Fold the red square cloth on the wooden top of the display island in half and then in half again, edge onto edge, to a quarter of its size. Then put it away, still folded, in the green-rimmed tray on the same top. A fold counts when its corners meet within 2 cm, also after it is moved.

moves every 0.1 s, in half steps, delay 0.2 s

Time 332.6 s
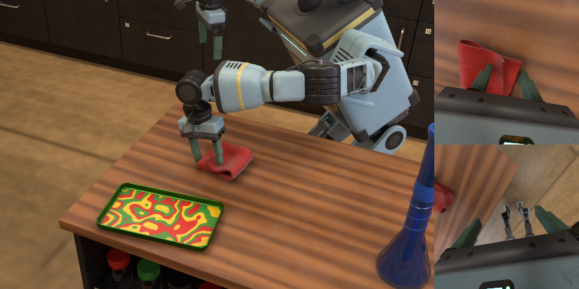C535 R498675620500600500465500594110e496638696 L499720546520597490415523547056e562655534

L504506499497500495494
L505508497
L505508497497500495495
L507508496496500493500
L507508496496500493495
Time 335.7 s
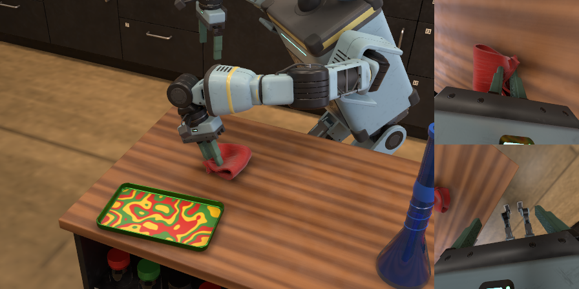C535 R498675620500600500465500594110e496638696 L503720543539590479421544543015e556659537

hold
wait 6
L505498497503500503500
L507486496506500509500
L509472494508500515493
L509462494510500516494
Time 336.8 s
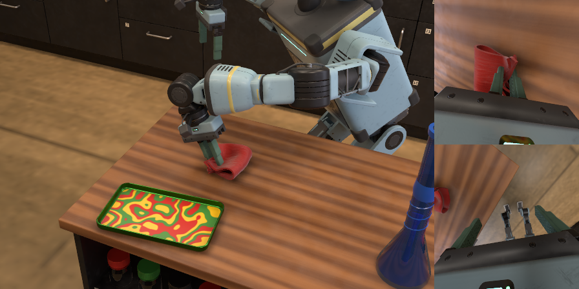C535 R498675620500600500465500594110e496638696 L504718543537591480420542544012e558658536

L511458495511500520494e548492469
L511460495512500522495e556494467
L515460492514500523500
L515462492514500521500
L513468493511500518500
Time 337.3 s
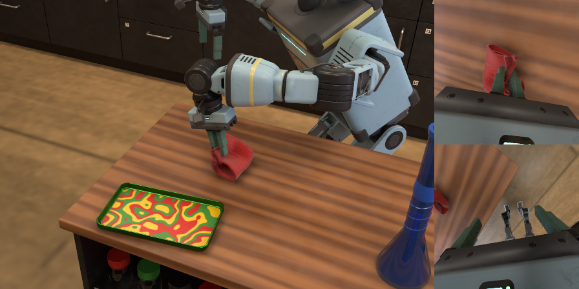C535 R498675620500600500465500594110e496638696 L507708541519598490415522547011e571655528

L509476494508500515500
L505488497
hold
hold
L498500500
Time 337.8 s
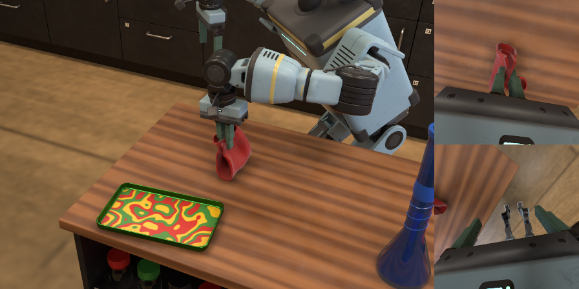C535 R498675620500600500465500594110e496638696 L509702540509599495413510548010e579654525

L500496500503500503500
L502476500506502509500
L501456498510504514500
L501454496508510515500
L500462494503516514500
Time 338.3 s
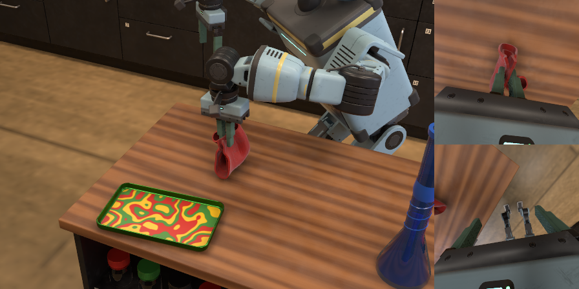C535 R498675620500600500465500594110e496638696 L510698540504600499413504550010e582653524

L496474493502524510500e509504496
L494480493501532506500e501506498
L494486493499536504500e498500500
L492488494499538504500e496500501
L491492496499538502500
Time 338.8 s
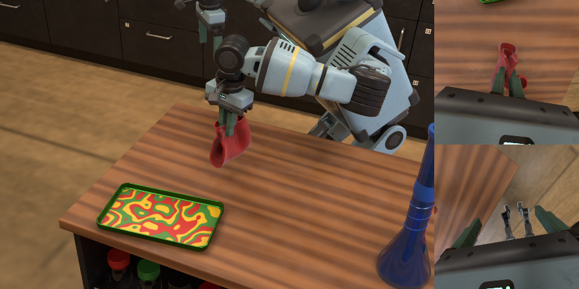C535 R498675620500600500465500594110e496638696 L509691538496600501425496566010e585653523

L491496496499536502500
L493498496499534502500
L493498496499534502500
L493498496497534503500
L493498496497534503500
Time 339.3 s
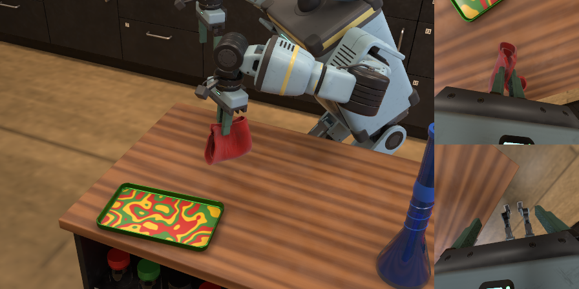C535 R498675620500600500465500594110e496638696 L507689537494600502451495587010e584653524

L493498496499534502500e498508499
L493498498499534502500
L493500496497532503500
L491498498497532503500
L493498498499534502500
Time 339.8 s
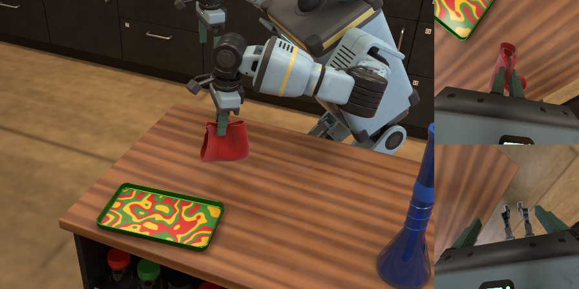C535 R498675620500600500465500594110e496638696 L505689536492600502480496598011e583654524

L493498498499534502500
L491500498497534503500
L491500498496534501500e490508501
L493500498496528501500
L495500497498522500500
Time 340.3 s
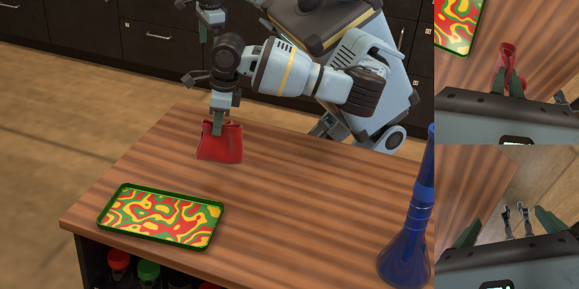C535 R498675620500600500465500594110e496638696 L503688535490599503514499599011e581654524

hold
L500500500500504500500
hold
L500500500
hold
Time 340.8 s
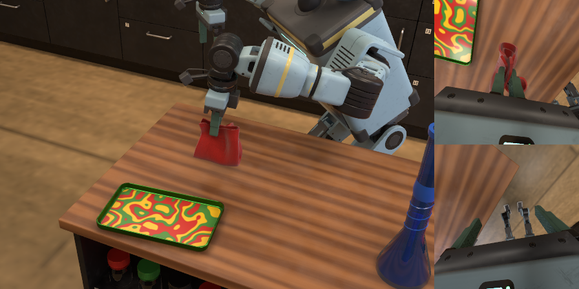C535 R498675620500600500465500594110e496638696 L502688535490599503524500597011e581655524

hold
hold
hold
hold
hold
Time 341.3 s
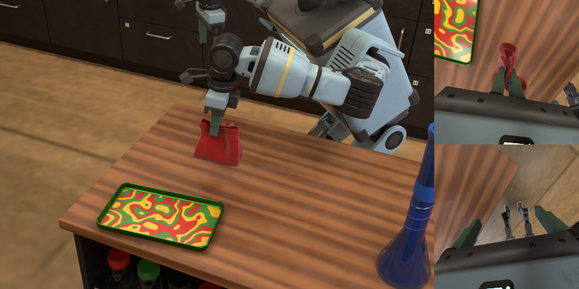C535 R498675620500600500465500594110e496638696 L502688535490599503523500597011e581655524

hold
hold
hold
L496500493498488500500
L494500485498474500500
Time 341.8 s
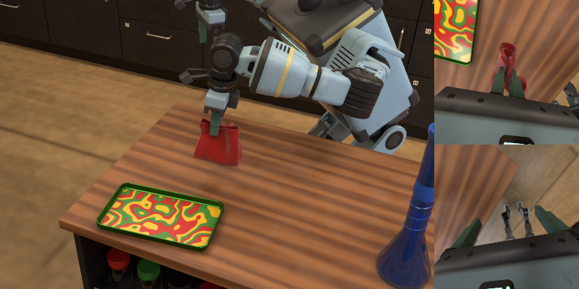C535 R498675620500600500465500594110e496638696 L502688535490599503523500597011e581655524

L492500477499460502500
L489498474499450504500
L489498472501446504500
L486500470501444504500e492504502
L488500470500444506500
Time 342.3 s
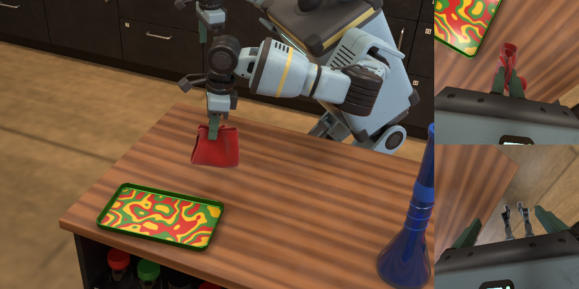C535 R498675620500600500465500594110e496638696 L500688529488599498486500599010e580653525

L489500472500444506500
L489498472500444506500
L489500472502446508500
L488500470502446508500
L490500469502444508500e492502502
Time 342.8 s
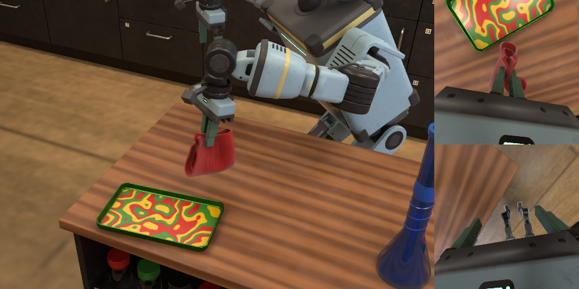C535 R498675620500600500465500594110e496638696 L496688522485599492439498579010e579653526

L489500472500444508500
L489500474501446510500
L489500474501446510500
L489500474503446512500
L489502474503446512500
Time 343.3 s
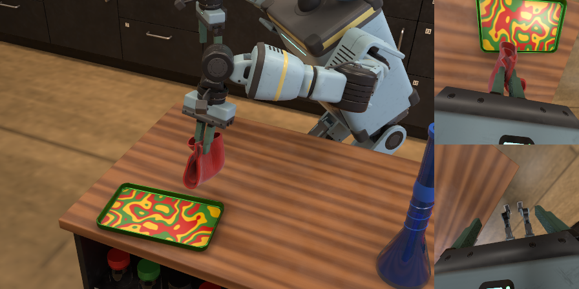C535 R498675620500600500465500594110e496638696 L494688514484597485409491540010e577652526

L491502473503446512500e492504502
L491502473502446514500e492506500
L489502474502446514500e492504502
L489502474502446516500
L489504472504448515500
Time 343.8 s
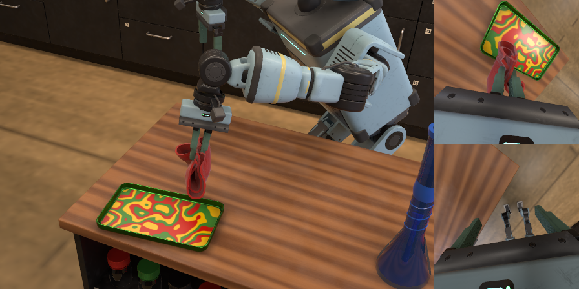C535 R498675620500600500465500594110e496638696 L491689507482596478402480491010e575653527

L490504469504448515500
L490504469504448517500
L488504470503448518500
L488504468503446518500e485508504
L487506466503448518500
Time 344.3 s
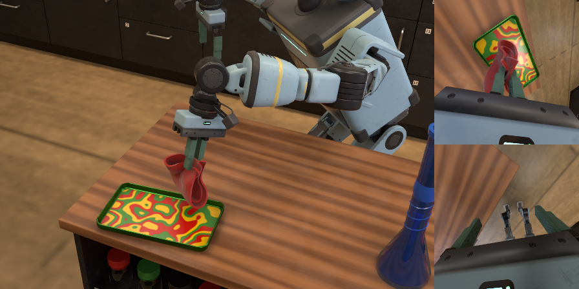C535 R498675620500600500465500594110e496638696 L488690499480594472422468447010e573653528

L489508464505448519500
L488508462503448520500
L488510462503450518500
L490510468502456516500
L492506475502466514500
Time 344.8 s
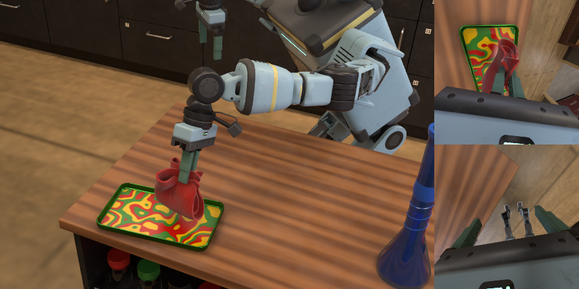C535 R498675620500600500465500594110e496638696 L485692489480592465462460417010e568655530

L495502487502482508500
L499500494501494504500
hold
hold
hold
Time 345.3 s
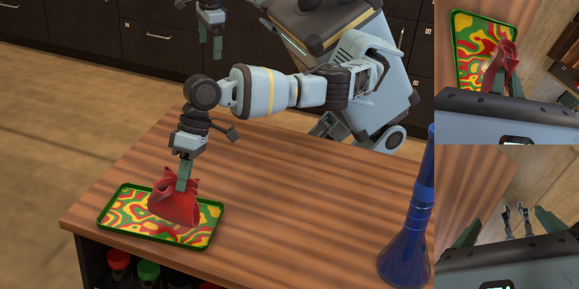C535 R498675620500600500465500594110e496638696 L483693486480591463478459412010e566655531

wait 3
L499506490499500494500
L497512480498502490500
L494522477497502488500
L495528479495498489500
L496534485496496491500
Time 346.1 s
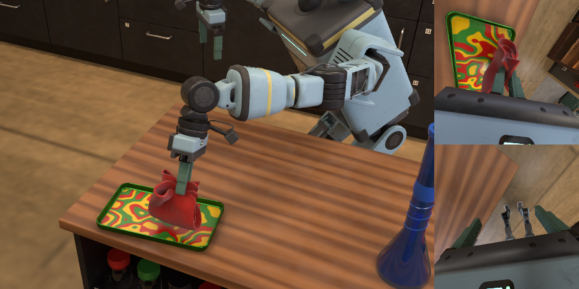C535 R498675620500600500465500594110e496638696 L483694484483591463475459412010e563656533

L496534493496498493500
L502536508497498497500
L507534519e529510476
L511532526496500501500
L510530531
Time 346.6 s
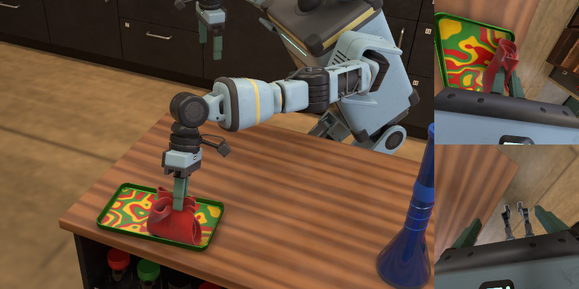C535 R498675620500600500465500594110e496638696 L483704482491591459474458413010e559661534

L508526533497500503500
L508524533497500503500
L510522532494500501500
L510522531494500501500
L509520529
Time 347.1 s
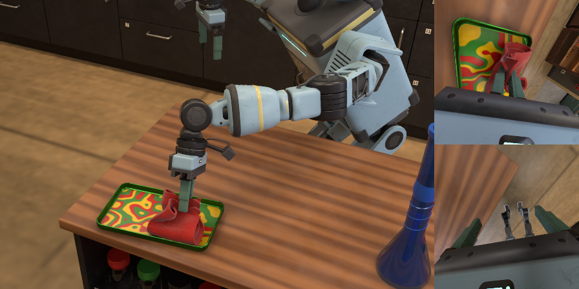C535 R498675620500600500465500594110e496638696 L485711490489589456474454415010e567661529

L505514521
L503506512
hold
hold
hold
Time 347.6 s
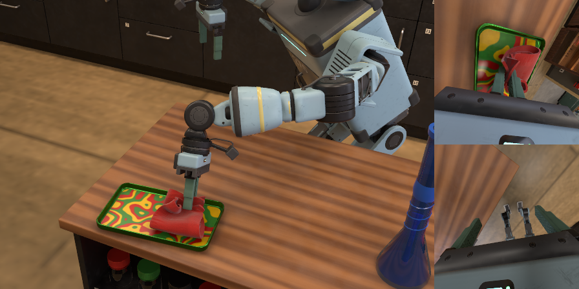C535 R498675620500600500465500594110e496638696 L487715495489588453474452416010e569661528

L501502504501502498510
L502504508507504496520
L503504512513506495500
L505502513518508491510
L507500513526510489500
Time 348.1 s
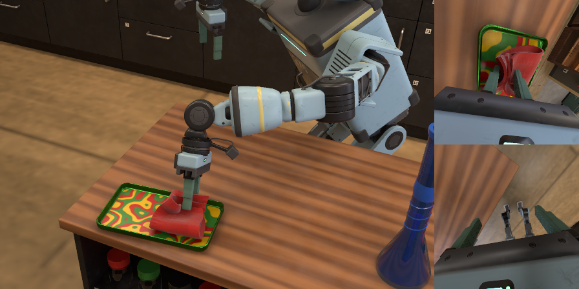C535 R498675620500600500465500594110e496638696 L487715496490590458471457414030e569661528

L508496515530510488506
L508494516533512492500
L508492516530514494500
L506494509518510497500
hold
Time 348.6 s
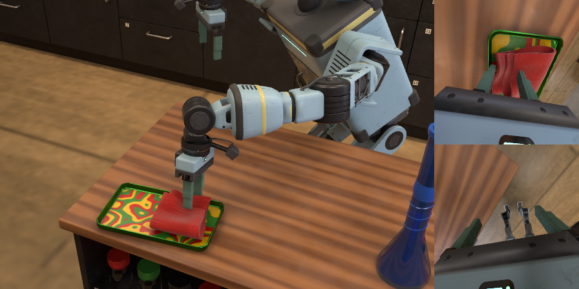C535 R498675620500600500465500594110e496638696 L489714501494599485458484411045e567662529

hold
L500500500500500500500
hold
L500500498496494501490e501506498
L495498497488486501500
L491498498484480502486
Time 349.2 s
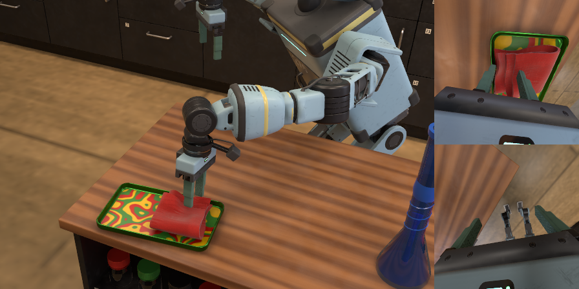C535 R498675620500600500465500594110e496638696 L489714501494599487458486410037e567663529

L490498502483478506500
L495500503487484507500
hold
hold
L500500500500500500500
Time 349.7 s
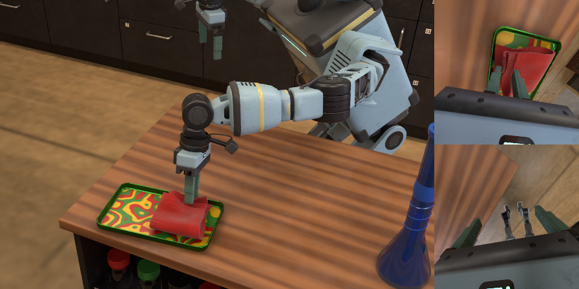C535 R498675620500600500465500594110e496638696 L488714501493596475472474408023e567661529

hold
L500500500
L501500504504502499509
L503498512509506496500
L504492517513510493510
L507486519515510494500
L508480515511508495500
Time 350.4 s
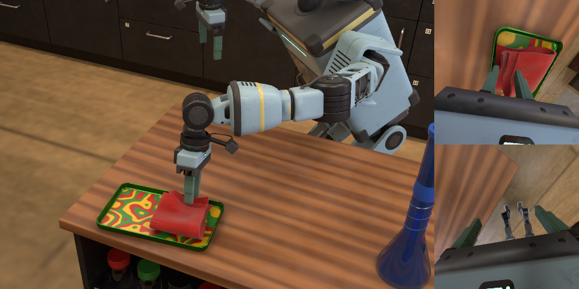C535 R498675620500600500465500594110e496638696 L488713503495598479469478408037e567661529

L505476505
L496480493494496501486
L489490480485486508500
L488498478484486508500
L495500487491492504500
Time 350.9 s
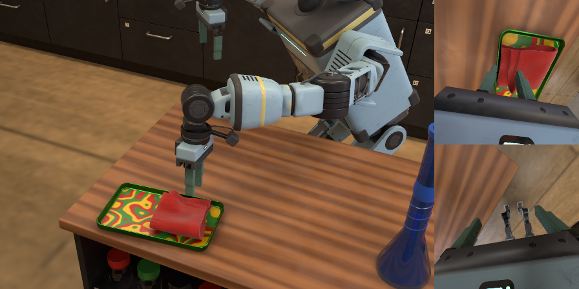C535 R498675620500600500465500594110e496638696 L489709504496599484465483408036e566660530

hold
hold
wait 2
L500502500
L500508502502500500500
L500512502504498499500
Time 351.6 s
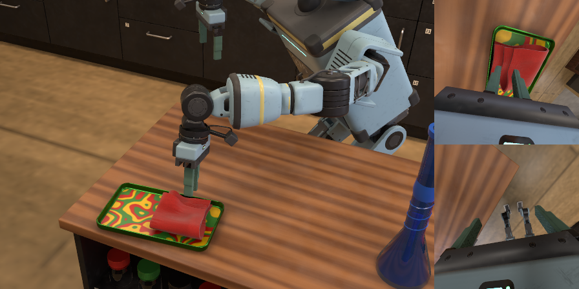C535 R498675620500600500465500594110e496638696 L488708502494597476472475407024e566659530

L500512500504498499500
L498512500
L499512502504500499500
L499512502504498499500
L500512500
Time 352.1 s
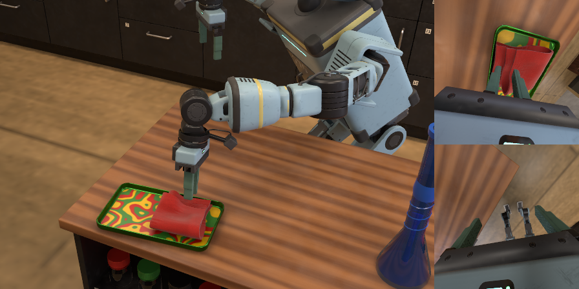C535 R498675620500600500465500594110e496638696 L488711502495597478473478406024e566660530

L500512500
L502512500
L500512500
L500510500e501514496
L500510500e499512496
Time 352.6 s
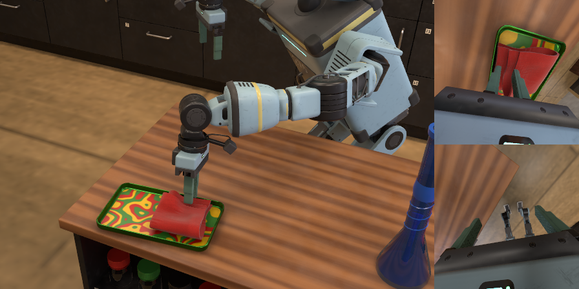C535 R498675620500600500465500594110e496638696 L488714502495598480474479406024e565661530

L500512500
L500512500
L500512500500500500497
L500510500500500500509
hold
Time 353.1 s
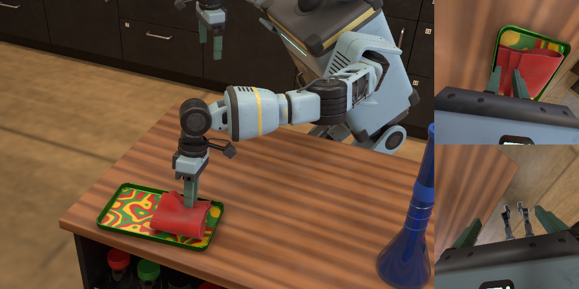C535 R498675620500600500465500594110e496638696 L488718502495598480474479406021e565664529

hold
L500500500
hold
hold
hold
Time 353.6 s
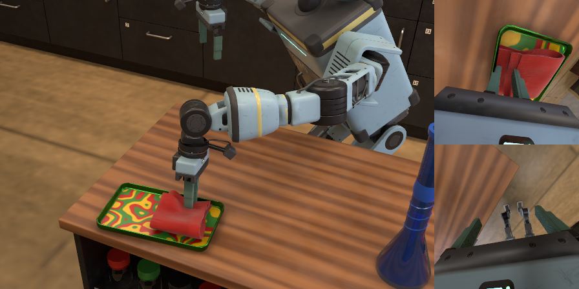C535 R498675620500600500465500594110e496638696 L487718502495598480474479406023e565664529

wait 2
L500498498502502500500
L500492498504502499500
L499492494504500499500
L496496493
L499504494
L500506498
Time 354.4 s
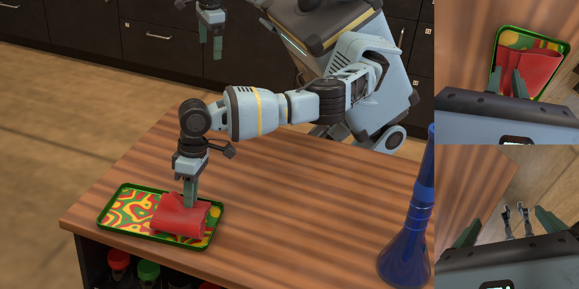C535 R498675620500600500465500594110e496638696 L487717501496598482473481406023e565664530

hold
L500502500
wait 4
L500492498
L500482498
L500478498
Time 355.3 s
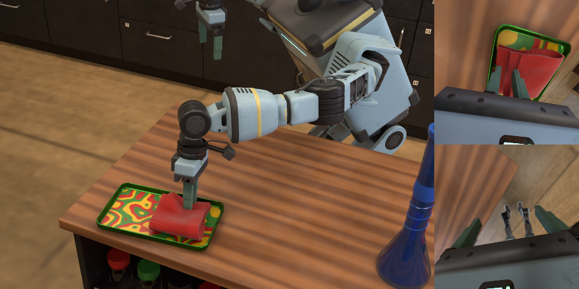C535 R498675620500600500465500594110e496638696 L487717501496598482473481406023e564664530

L500482498
L499492496
L499500494
L499510494
L499518496
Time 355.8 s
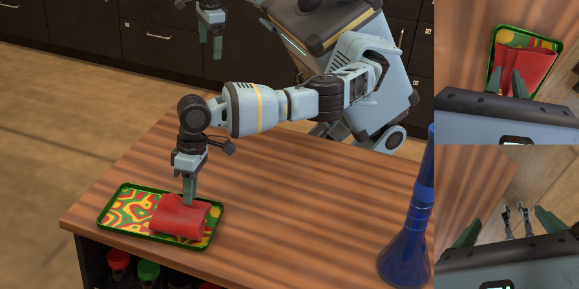C535 R498675620500600500465500594110e496638696 L487713500496598482473481406023e563662531

L500520500
L500516500
hold
L500504500
hold
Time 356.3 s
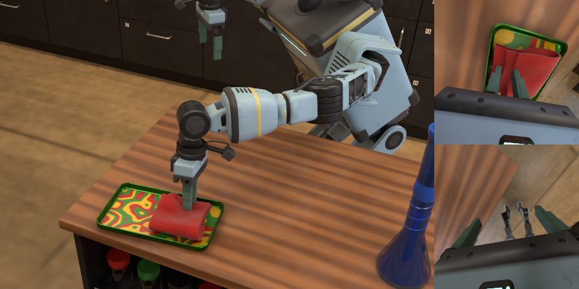C535 R498675620500600500465500594110e496638696 L487717500496598482473481406023e563664531

hold
hold
L500502498496498501495
L499502496493498504490
L499500496493500504500
L499500494496500501493
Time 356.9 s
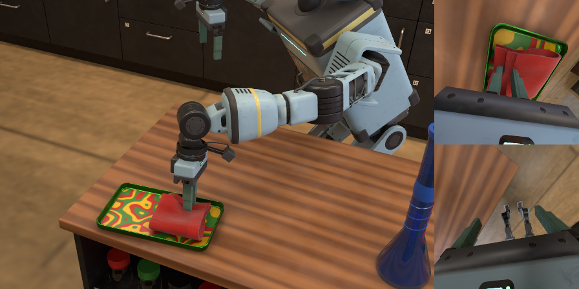C535 R498675620500600500465500594110e496638696 L487718499495598479474478406013e564664530

L498500492500500500493
L499500494504500499500
L499500494
hold
hold
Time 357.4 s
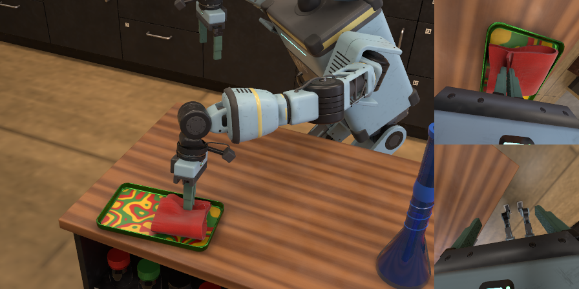C535 R498675620500600500465500594110e496638696 L486717498494598479474478406004e564664530

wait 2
L500498500500500498500
L500492500
L500490506498500499500
L503490512496500501500
L506492517496502501500
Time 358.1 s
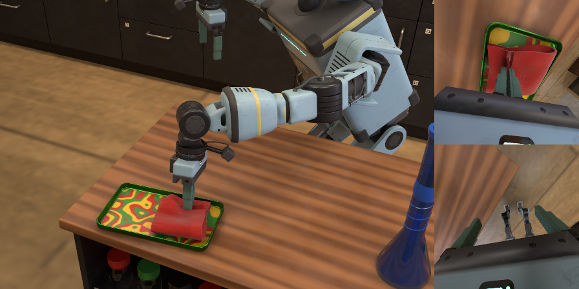C535 R498675620500600500465500594110e496638696 L486716498495597478474478406004e563663531

L507496519496500501500
L507500519496500501500
L504502515e513504493
L503504512
L504504507500500500500
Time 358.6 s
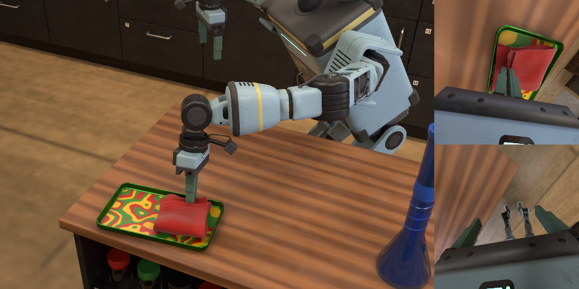C535 R498675620500600500465500594110e496638696 L488715503494596474474474407004e567661529

L501500504
L500500502
hold
hold
L500498502500500500505
L501496506500500500509
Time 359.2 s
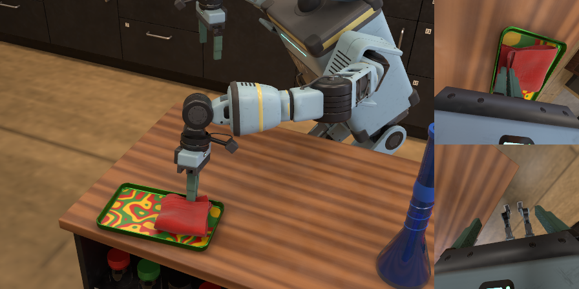C535 R498675620500600500465500594110e496638696 L488715504494596474474474407004e568662528

L501494506
L501494504500500500505
L500492502502500500500
L500490502504500499504
L500486502506500500500
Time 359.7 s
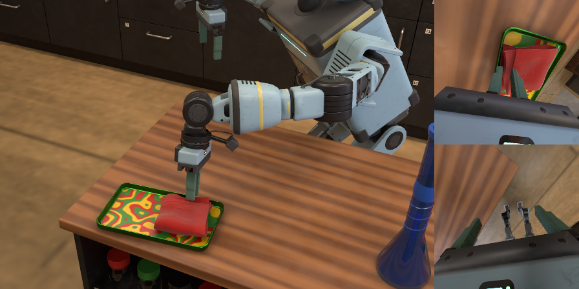C535 R498675620500600500465500594110e496638696 L489714505494596474473474407018e568661528

L500482502508500500500
L501476498506500499500
L503476497505500497500
L504484499
hold
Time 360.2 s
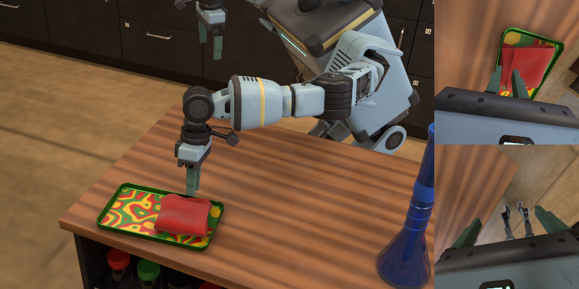C535 R498675620500600500465500594110e496638696 L489709505495598480473479406022e567659529

hold
hold
hold
L493510487504498501500
L486520479508498500500
L487528481510500498500
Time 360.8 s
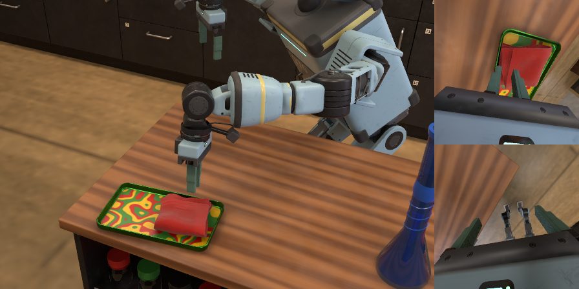C535 R498675620500600500465500594110e496638696 L489708505495598481473481406022e567659529

L490528486510500498500
L494524493508500498500
L499520496
L500514500502500500500
L500510500
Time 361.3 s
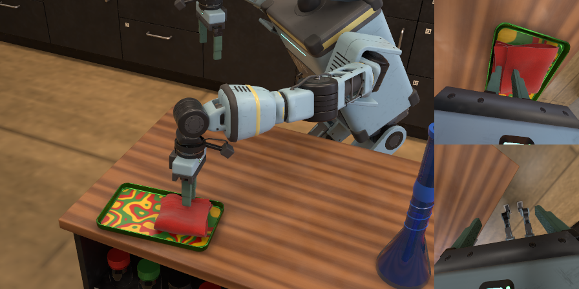C535 R498675620500600500465500594110e496638696 L486715501497599490473489404022e561663532

hold
L500502500
hold
hold
L500502498501500498497
L500502498501500498494
